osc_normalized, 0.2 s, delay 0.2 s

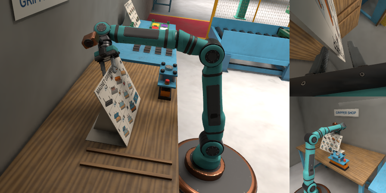R 702 69 253, -23 76 -60, -85 14 50, 43. Base. Camera 623 1075 745, -9 -85 -52, -99 4 11

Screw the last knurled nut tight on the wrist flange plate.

[0.026, -0.019, 0.102, -0.009, -0.005, -0.021, 0.16, 0.000, 0.000, 0.000]
